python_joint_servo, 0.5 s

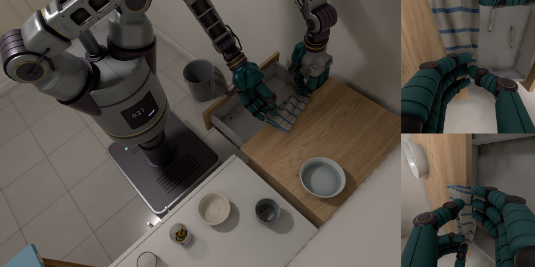R joints -73 86 -7 93 -90 42 -27, 496 424 172, 72 1 -70, -70 1 -72, 18, tips 0 -24 231, 37 22 234, 0 22 234, -37 22 234. L joints 79 55 55 100 101 -58 -167, 525 614 190, 0 0 -100, -100 1 0, 0, tips 0 13 230, 37 -4 232, 0 -15 236, -37 -5 232. Torso joints 181. Camera 924 -135 1220, -46 22 -86, 65 74 -15
right.servo_j([-1.276, 1.503, -0.130, 1.627, -1.563, 0.724, -0.465])
right.gripper.move(0.018)
right.move_thumb(0.000, -0.024, 0.231)
right.move_index(0.037, 0.022, 0.234)
right.move_middle(0.000, 0.022, 0.234)
right.move_ring(-0.037, 0.022, 0.234)
left.servo_j([1.370, 0.965, 0.958, 1.753, 1.762, -1.004, -2.923])
left.gripper.move(0.000)
left.move_thumb(0.000, 0.013, 0.230)
left.move_index(0.037, -0.004, 0.232)
left.move_middle(0.000, -0.015, 0.236)
left.move_ring(-0.037, -0.005, 0.232)
torso.move(0.181)

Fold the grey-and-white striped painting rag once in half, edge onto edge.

right.servo_j([-1.283, 1.514, -0.126, 1.625, -1.563, 0.728, -0.453])
right.gripper.move(0.003)
right.move_thumb(0.000, -0.018, 0.231)
right.move_index(0.037, 0.014, 0.234)
right.move_middle(0.000, 0.014, 0.234)
right.move_ring(-0.037, 0.013, 0.234)
left.servo_j([1.321, 1.001, 0.942, 1.689, 1.758, -1.014, -2.928])
left.move_thumb(0.000, 0.004, 0.226)
left.move_middle(0.000, -0.004, 0.232)
left.move_ring(-0.037, -0.006, 0.231)
